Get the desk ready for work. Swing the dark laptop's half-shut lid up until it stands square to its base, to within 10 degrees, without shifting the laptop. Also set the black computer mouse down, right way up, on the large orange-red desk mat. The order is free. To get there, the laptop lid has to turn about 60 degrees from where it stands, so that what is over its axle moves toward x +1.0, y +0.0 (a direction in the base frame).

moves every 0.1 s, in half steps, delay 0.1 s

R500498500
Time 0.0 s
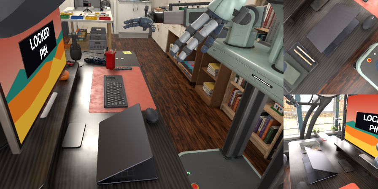C530 R502551506472507404404493528126t500425646i512574647m488574647e540543551 L535535367461590519565512575126t500575645i512426647m488426647e577491367

R507498481502502499500 L500498500
R517498453505504497500
R528500416510506493500
R536500389516508492500
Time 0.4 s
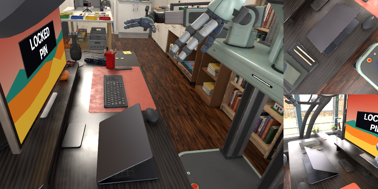C530 R503551502471509405404494529126t500425646i512574647m488574647e542542548 L535535367462590519565512575126t500575645i512426647m488426647e577491367

R529502370518510491500
R511506362519512489500
R488512359520512487500
R465518362520512487500
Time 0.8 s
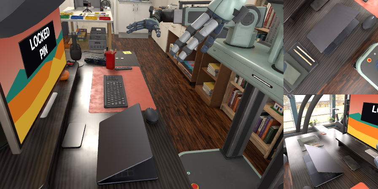C530 R507552482466519408406496534126t500425646i512574647m488574647e550538530 L535535367461590519565512575126t500575645i512426647m488426647e577491367

R455526364519512489500
R455532364518512491500
R462538364516510492500
R471542363516510492500
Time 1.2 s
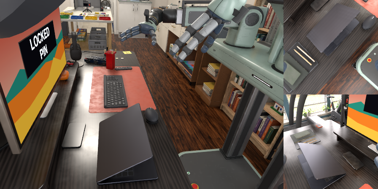C530 R500556460462531413408499539126t500425646i512574647m488574647e548535511 L535535367462590519565512575126t500575645i512426647m488426647e577491367

R483548362514510493500
R493554363513510491500
R505560364513508491500
R515562367513508491500
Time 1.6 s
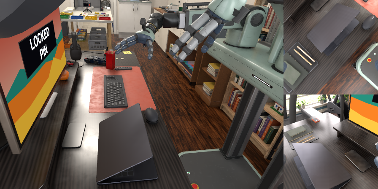C530 R497565438460540417410500544126t500425646i512574647m488574647e546537492 L535535367461590519565512575126t500575645i512426647m488426647e577491367

R524566371514508493500
R534570374513508494500
R544572379513508494500
R552574383512508492500
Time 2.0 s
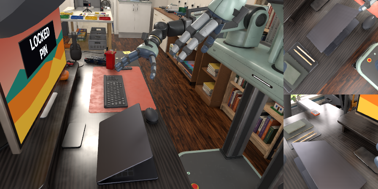C530 R500576418458547422412500547126t500425646i512574647m488574647e549541474 L535535367462590519565512575126t500575645i512426647m488426647e577491367

R562572388513508491500
R571572394513508491500
R580572401514508493500
R587572408514508493500
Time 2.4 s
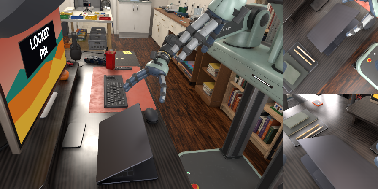C530 R510588400457555428414501552126t500425646i512574647m488574647e556547457 L535535367462590519565512575126t500575645i512426647m488426647e577491367

R595574415514508493500
R600574423515508490500
R600576438515510490500
R599576453517510489500
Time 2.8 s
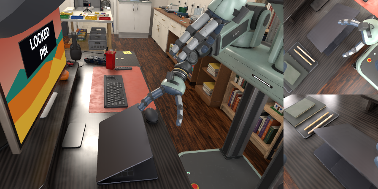C530 R525600386457562435417500556126t500425646i512574647m488574647e568553443 L535535367462590519565512575126t500575645i512426647m488426647e577491367

R588572470513508491500
R571568484
R548550492
R526530499
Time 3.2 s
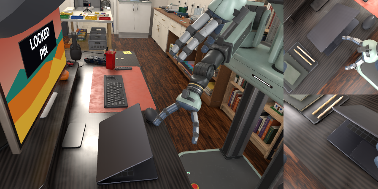C530 R538612381457568441419500559126t500425646i512574647m488574647e579560435 L535535367461590519565512575126t500575645i512426647m488426647e577491367

hold
hold
hold
hold
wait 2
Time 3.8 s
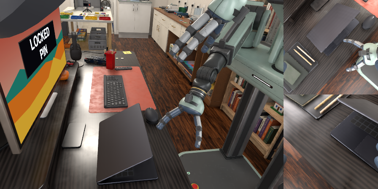C530 R541615381457569441419500559126t500425646i512574647m488574647e581562434 L535535367461590519565512575126t500575645i512426647m488426647e577491367

R498498501
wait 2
R483516497
R469536494
R456552491
R451560492
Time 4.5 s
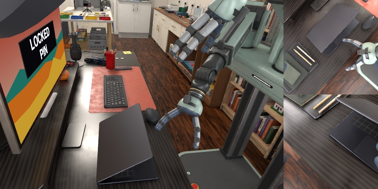C530 R539617380457569441419500559126t500425646i512574647m488574647e579564434 L535535367461590519565512575126t500575645i512426647m488426647e577491367

R448560491
R450554493
R452522493
R455486494
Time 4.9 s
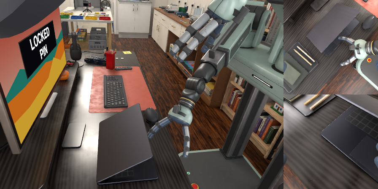C530 R531626379457569441419500559126t500425646i512574647m488574647e572573431 L535535367461590519565512575126t500575645i512426647m488426647e577491367

R458452495
R458434495498500501500
R450424493
R437416489498500504500
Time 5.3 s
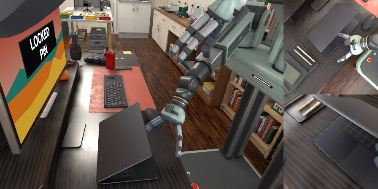C530 R524623378457569441419500559126t500425646i512572647m488574647e566570430 L535535367461590519565512575126t500575645i512426647m488426647e577491367

R425416488498500504500i500502499
R413420486498500504500i500503499
R403432485498500504500
R396442485498500504500
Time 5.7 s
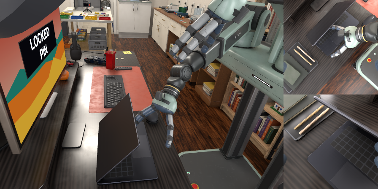C530 R513610376456567440420501559126t500425646i512572647m488574647e557561429 L535535367461590519565512575126t500575645i512426647m488426647e577491367

R393456485498498504500i500505498
R393468485496498505500
R406480486i500506497
R425488488i500506497
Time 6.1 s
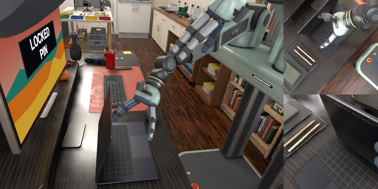C530 R497602374456566439419500559126t500425646i512571648m488574647e543556426 L535535367461590519565512575126t500575645i512426647m488426647e577491367

R451494492i500507497
hold
R490498499
hold
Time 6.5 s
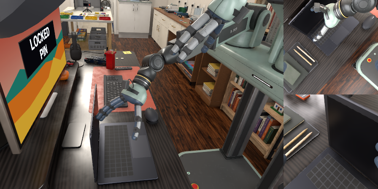C530 R487601372455565439419500559126t500425646i512573647m488574647e534555424 L535535367461590519565512575126t500575645i512426647m488426647e577491367

Ri500506498
hold
R516500506t500512500i500490500m500488500
R543500514i500488500
R570504533500492500500t500511500i500488500m500489500
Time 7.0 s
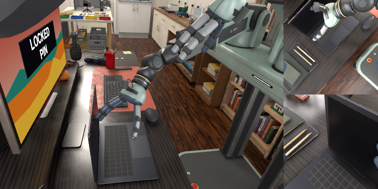C530 R487601372455565439419500559126t500428646i512573647m488571647e534555424 L535535367461590519565512575126t500575645i512426647m488426647e577491367

R588508559502480499500t500507499i500489499m500490499
R587514586506468498500t500506500i500489500m500490500
R577520607506462498500t500506500i500496500m500496500
R564522621508458497500t500506500i500496500m500497500
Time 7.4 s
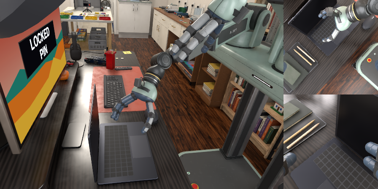C530 R499602380460565436415499552098t500441646i512556647m488555647e543556433 L535535367461590519565512575126t500575645i512426647m488426647e577491367

R551524630506456498500t500503501i500494500m500494500
R541526634508456497500t500499500i500498500m500498500
R534526636508456497500t500501500i500499500
R527528638508456497500t500512500i500491500m500492500
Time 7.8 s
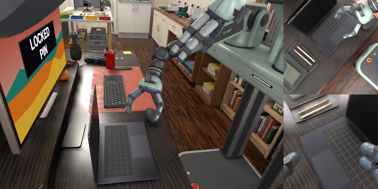C530 R509606399476568431405498531088t500445646i512551647m488550647e545557452 L535535367461590519565512575126t500575645i512426647m488426647e577491367

R526530639508456497500t500502499i500501500m500501500
R526532639508454497500
R526536639508454497500
R524542633508456497500t500498500
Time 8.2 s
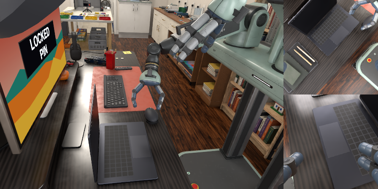C530 R514611421493571430400498508084t500449646i512550647m488550647e541559470 L535535367461590519565512575126t500575645i512426647m488426647e577491367

R522548623508460497500
R517554601508468497500
R513558573
R508552545
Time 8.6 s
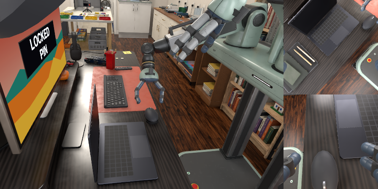C530 R519618441509574433401499486088t500447646i512552647m488552647e536564484 L535535367461590519565512575126t500575645i512426647m488426647e577491367

R506534523
hold
hold
hold
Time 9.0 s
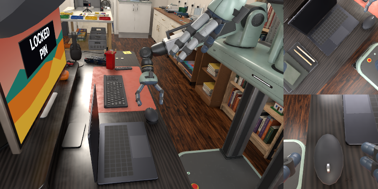C530 R520625446512574434402500481088t500447646i512552647m488552647e535569488 L535535367461590519565512575126t500575645i512426647m488426647e577491367

hold
R504518492
R509538484
R511556481
R509562484
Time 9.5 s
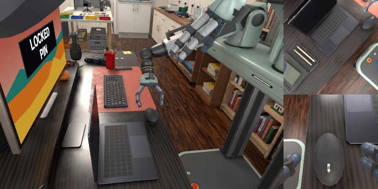C530 R520627446512575435402500481088t500447646i512552647m488552647e536571487 L535535367461590519565512575126t500575645i512426647m488426647e577491367

R505556489
R502546496
R500530500
hold
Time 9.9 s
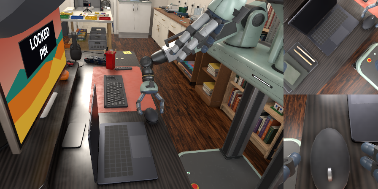C530 R521637443512575435402500481088t500447646i512552647m488552647e536579485 L535535367461590519565512575126t500575645i512426647m488426647e577491367

hold
hold
R500498500
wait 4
R500498500
hold
hold
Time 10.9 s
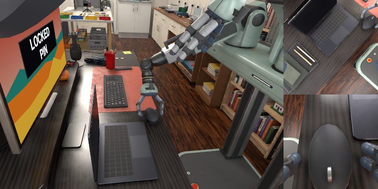C530 R522639444512575435402500481088t500447646i512552647m488552647e536580485 L535535367461590519565512575126t500575645i512426647m488426647e577491367

Rt500513500i500489500m500489500
Ri500488500
Rt500511500i500489500m500489500
Ri500488500m500489500
Rt500503500i500488500m500488500
